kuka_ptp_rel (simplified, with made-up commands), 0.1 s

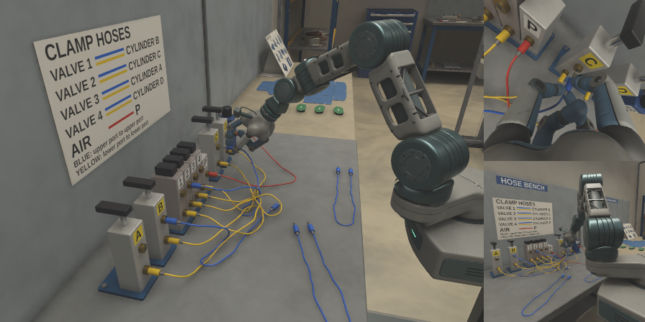R joints -39 79 30 100 -21 15 69, 673 -159 117, 62 -8 -78, -13 -99 0, 2, tips 0 -11 155, 29 0 159, 0 11 158, 23 0 99. Torso joints 576. Base. Camera 407 831 606, 22 -86 -46, -97 -24 -1

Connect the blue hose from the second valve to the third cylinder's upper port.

PTP_REL {A1 0.15, A2 -0.32, A3 0.26, A4 -0.31, A5 0.10, A6 0.01, A7 0.13}
GRIP(0.0)
